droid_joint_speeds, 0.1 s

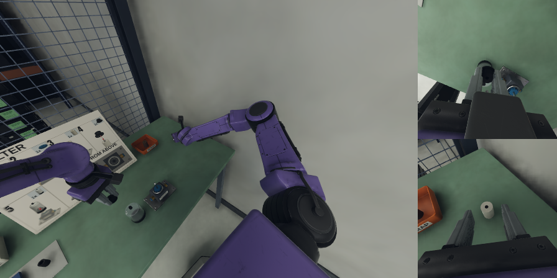R joints 104 46 48 89 -138 -44 -71, 703 -321 52, 81 -13 -58, -16 -99 -1, 50. L joints 137 12 42 99 -22 -70 105, 483 65 143, 0 0 -100, 56 -83 0, 20. Torso joints 771. Base. Camera 112 -54 611, 54 -47 -69, -66 -75 0

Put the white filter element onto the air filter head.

[-0.18, -0.20, 0.00, -0.37, -0.06, 0.21, 0.00, 0.46, 0.01, 0.00, 0.00, 0.01, 0.00, 0.00, 0.01, 0.88, 0.000, 0.000, 0.000, 0.00]
